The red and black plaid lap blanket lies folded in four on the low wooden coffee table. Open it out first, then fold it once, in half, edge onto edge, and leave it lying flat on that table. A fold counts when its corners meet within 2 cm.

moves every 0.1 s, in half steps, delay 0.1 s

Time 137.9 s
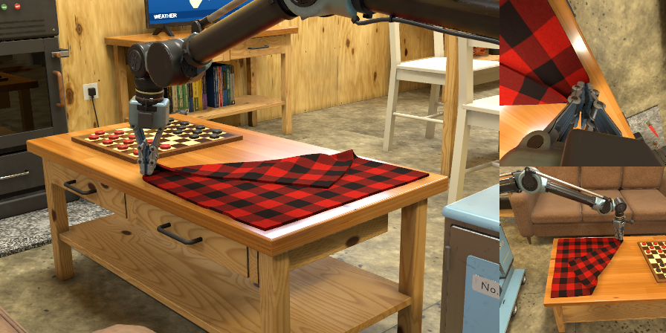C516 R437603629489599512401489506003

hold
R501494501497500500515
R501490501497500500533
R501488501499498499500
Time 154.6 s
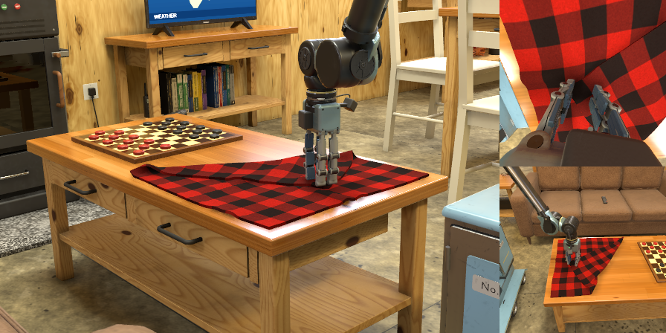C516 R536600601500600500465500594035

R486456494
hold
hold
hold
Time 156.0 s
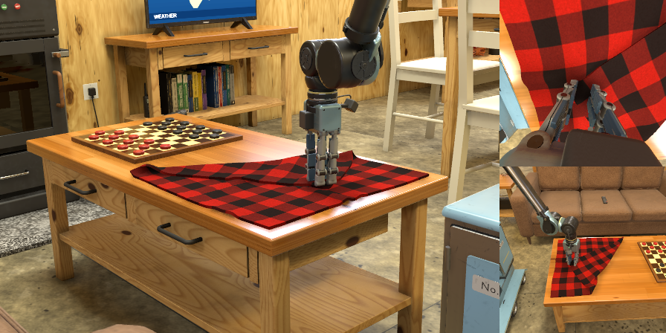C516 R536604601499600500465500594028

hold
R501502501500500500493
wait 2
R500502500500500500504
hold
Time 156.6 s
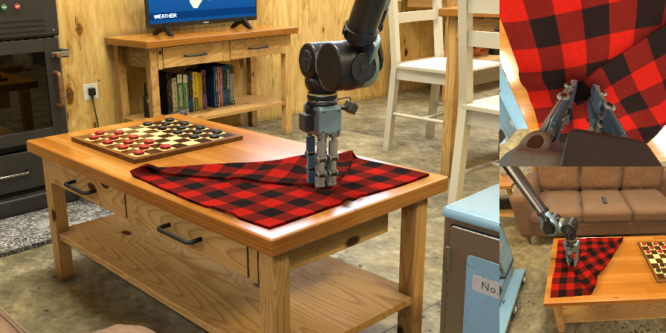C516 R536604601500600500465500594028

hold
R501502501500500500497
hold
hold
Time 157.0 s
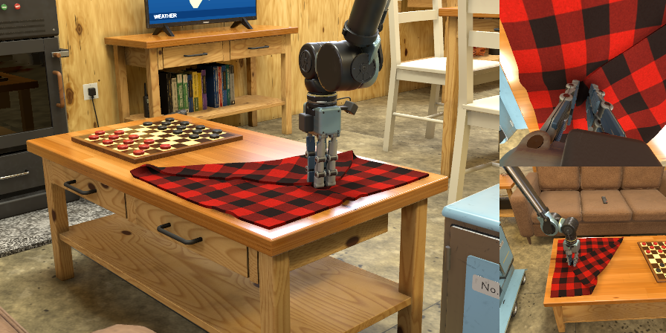C516 R536605601500600500465500594019

hold
R501500501500500500495
R501502501
hold
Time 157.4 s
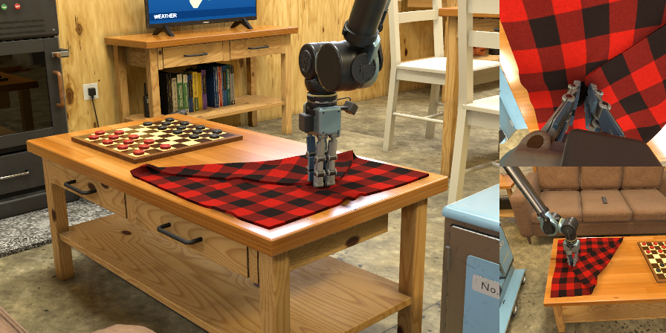C516 R536605601500600500465500594014

hold
R501502499499500499495
hold
R500502500500500500497
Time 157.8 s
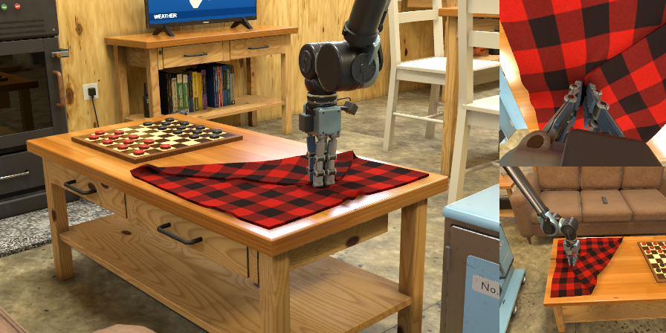C516 R536605600500600500465500594009

R501502501
hold
hold
hold
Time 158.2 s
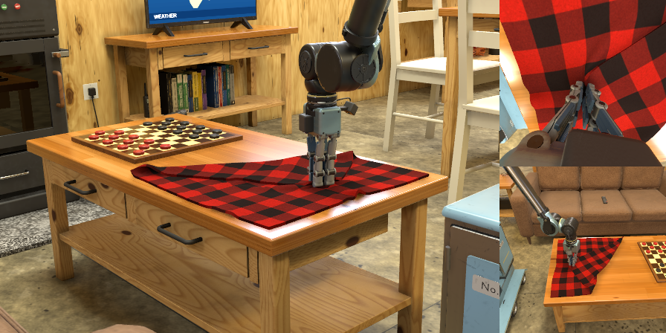C516 R536605601500600500465500594008

hold
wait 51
R500506500
R500510500500500500506
hold
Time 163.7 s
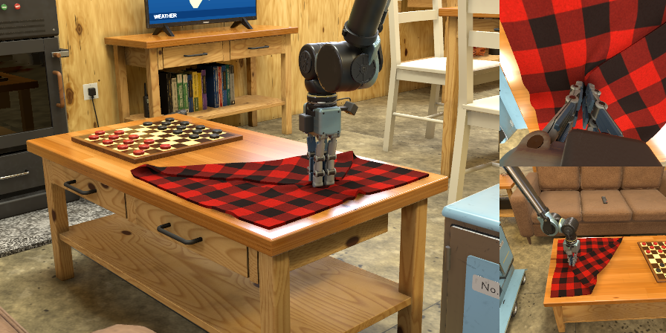C516 R536605600500600500465500594013

R501506501500500500515
hold
R501506501
hold
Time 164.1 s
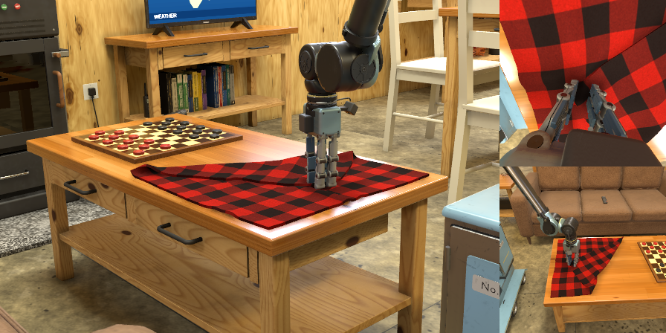C516 R536605600500600500465500594027

R501506501499500501514
hold
hold
hold
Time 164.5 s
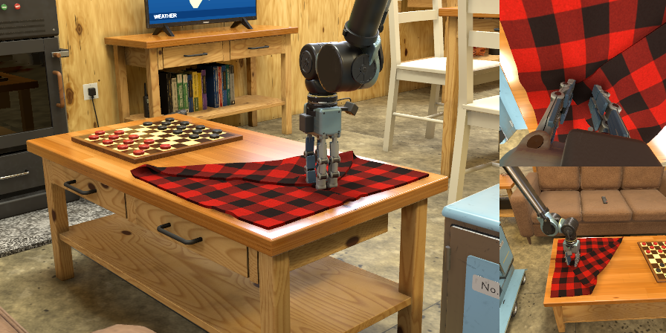C516 R536605600499600500465500594040

hold
hold
R501502501
R501490501
R501480501
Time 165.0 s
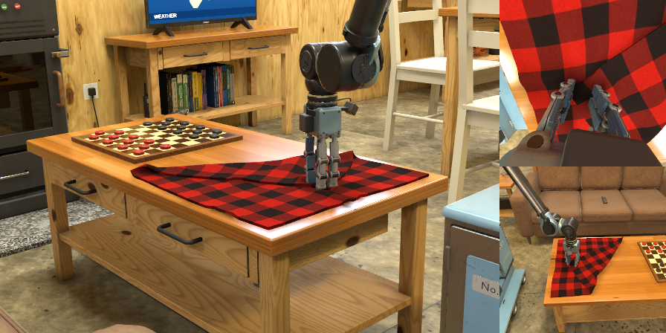C516 R536604601499600500465500594041

R500482500
R500492500500500500490
R500500500500500500486
R501504501
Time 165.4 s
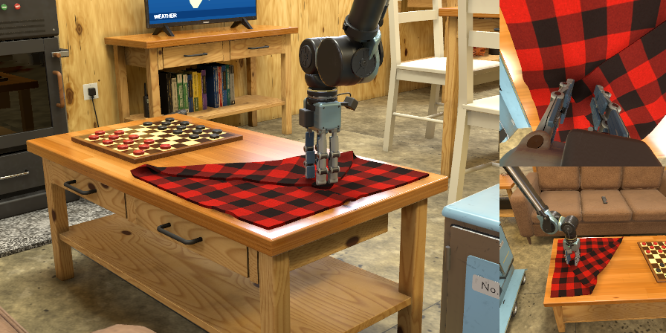C516 R536602600500600500465500594027

R501508501
R501512501
hold
hold
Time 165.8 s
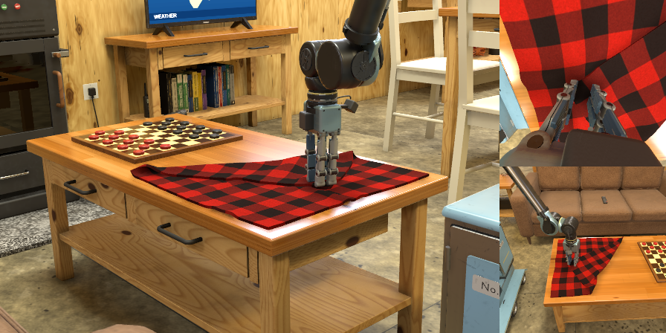C516 R536604601499600500465500594028

R500500500
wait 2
R501500501500500500490
R501502501500500500490
R501504501500500500490
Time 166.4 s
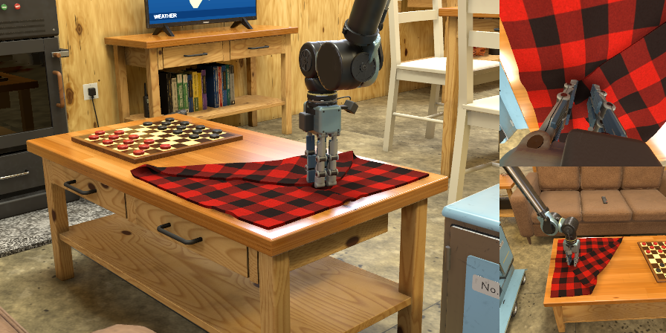C516 R536604601500600500465500594024

R500504500500500500491
R500502500500500500491
hold
hold
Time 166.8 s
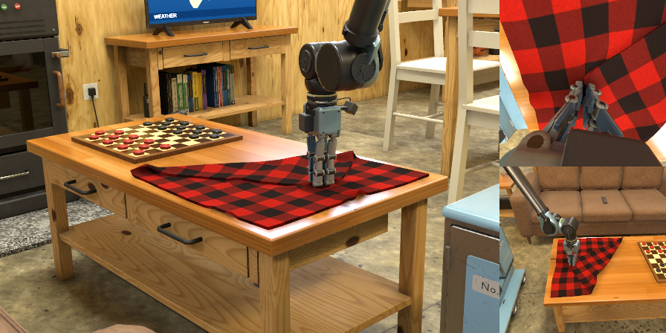C516 R536605601500600500465500594009

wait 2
R501486501500500500515
R500472500500500500528
R490464496
R479466493500500500512
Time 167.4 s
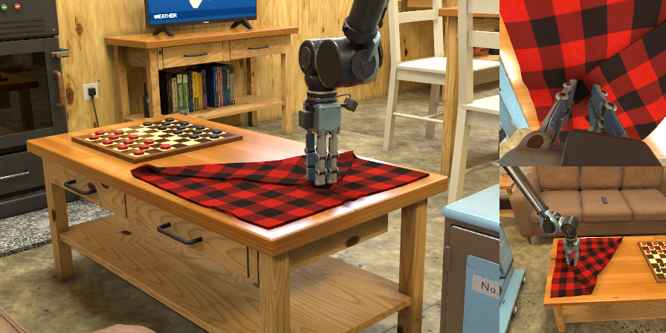C516 R536600600500600500465500594037

R472466491
R473470490
R483482494
R493492498
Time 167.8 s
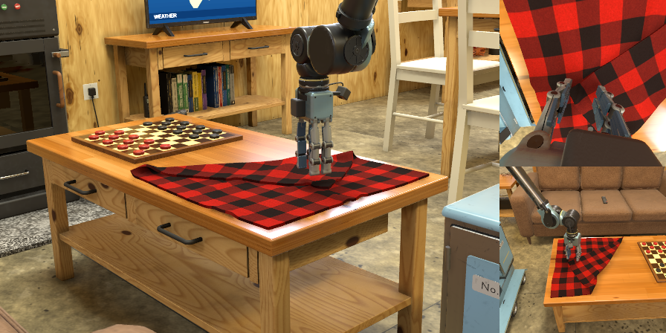C516 R531595598500600500465500594050

hold
hold
hold
R517512506500500500487
R530526510500500500480
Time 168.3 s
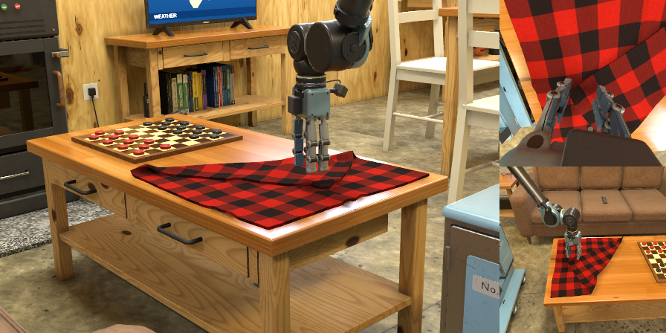C516 R531595599500600500465500594050

R534532512
R525530509
R514524506
R506520503
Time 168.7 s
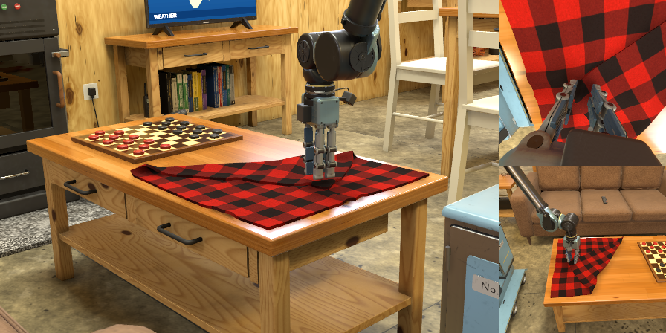C516 R536601600500600500465500594030

R501514501
R501508501500500500485
R500504500
R500504500500500500472
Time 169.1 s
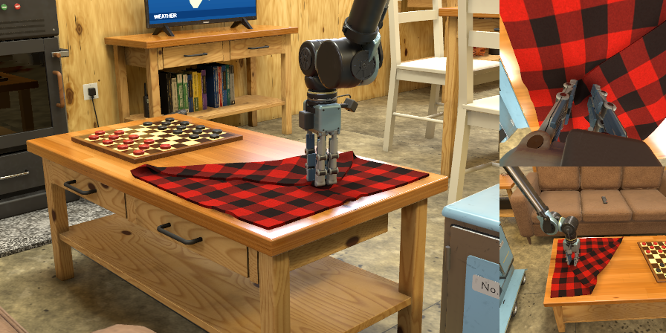C516 R536603601500600500465500594014

hold
R501502501
hold
hold
